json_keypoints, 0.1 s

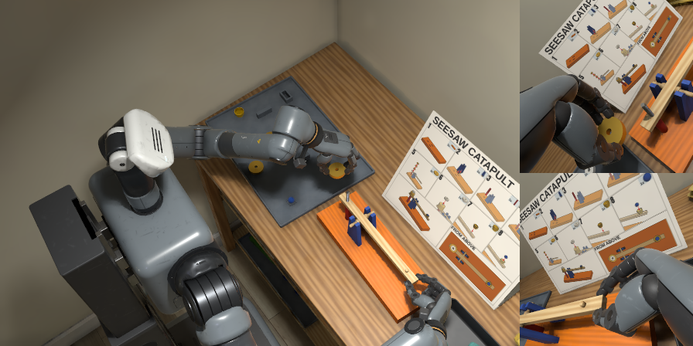R 509 -335 113, 2 93 -37, 97 -11 -23, 7, tips 17 29 123, 25 59 125, 6 45 63, -14 43 56. L 517 -3 190, 0 0 -100, -91 42 0, 36, tips 16 -19 124, 26 -71 125, 6 -72 125, -14 -43 56. Camera -1 -751 1562, 21 52 -83, 85 -52 -11
{"right": {"points": [507.4, -446.8, 158.0, 496.4, -334.0, 116.3, 522.2, -336.8, 110.3], "thumb": [17.0, 28.7, 123.4], "index": [24.5, 58.7, 125.2], "middle": [5.6, 45.0, 63.3], "ring": [-13.6, 43.0, 56.0]}, "left": {"points": [517.6, -2.7, 310.4, 491.8, 9.1, 190.5, 542.5, -14.4, 190.3], "thumb": [16.3, -18.9, 123.6], "index": [25.7, -70.6, 124.6], "middle": [5.6, -71.8, 124.8], "ring": [-13.6, -43.0, 56.1]}}

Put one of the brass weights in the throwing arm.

{"right": {"points": [507.4, -446.8, 157.9, 499.4, -334.4, 115.6, 518.8, -336.5, 111.0], "thumb": [20.8, 44.3, 119.5], "index": [23.5, 44.0, 119.8], "middle": [5.6, 45.1, 63.3], "ring": [-13.5, 43.1, 56.0]}, "left": {"points": [512.6, -33.3, 320.2, 493.5, -24.7, 200.3, 530.9, -42.1, 200.2], "thumb": [17.8, -35.5, 120.4], "index": [24.7, -62.9, 122.8], "middle": [5.6, -64.4, 122.6], "ring": [-13.4, -42.6, 56.5]}}
